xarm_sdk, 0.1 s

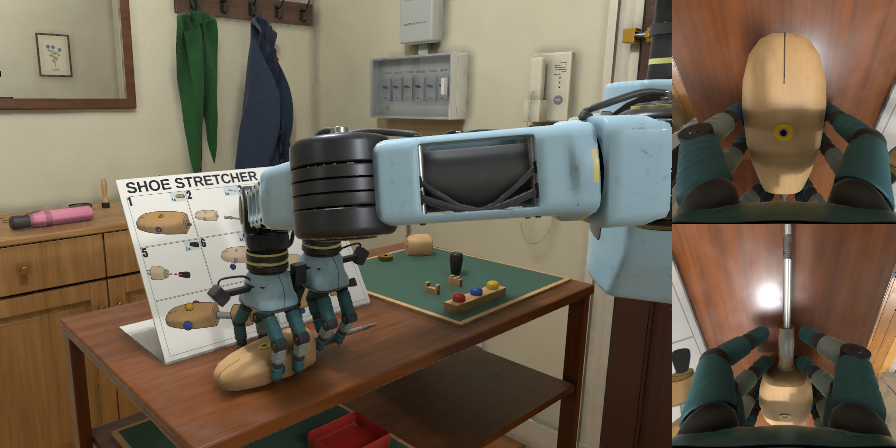R 484 26 34, 5 -4 -100, -90 44 -6, 29, tips 19 -23 130, 19 23 131, -19 22 131, -19 -22 131. L 525 111 21, 0 0 -100, 89 -45 0, 72, tips 19 44 131, 19 -44 131, -19 -43 131, -19 42 131. Base. Camera 114 791 387, 40 -89 -21, -91 -41 0
right.set_servo_cartesian([484.4, 26.5, 34.0, -176.7, -0.8, -116.3])
right.set_gripper_position(224)
right.move_thumb(18.9, -22.6, 130.5)
right.move_index(18.6, 22.9, 130.7)
right.move_middle(-18.6, 21.7, 130.6)
right.move_ring(-18.6, -22.3, 131.0)
left.set_servo_cartesian([525.0, 110.9, 21.3, -179.8, -0.2, 63.3])
left.set_gripper_position(549)
left.move_thumb(18.8, 44.0, 131.1)
left.move_index(18.6, -44.4, 131.0)
left.move_middle(-18.6, -43.0, 131.2)
left.move_ring(-18.6, 42.1, 131.1)
base.move(0.0, 0.0, 0.0)

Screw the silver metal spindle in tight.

right.set_servo_cartesian([481.6, 32.3, 34.3, -162.7, -0.4, -116.0])
right.set_gripper_position(228)
right.move_thumb(18.9, -22.4, 130.4)
right.move_index(18.6, 23.6, 130.7)
right.move_middle(-18.6, 22.8, 130.5)
right.move_ring(-18.6, -22.7, 130.6)
left.set_servo_cartesian([525.0, 111.1, 21.7, -179.9, -0.2, 63.5])
left.set_gripper_position(436)
left.move_thumb(18.8, 29.7, 130.3)
left.move_index(18.6, -18.8, 128.0)
left.move_middle(-18.6, -17.0, 127.4)
left.move_ring(-18.6, 18.1, 127.4)
base.move(-0.1, 0.0, 0.0)
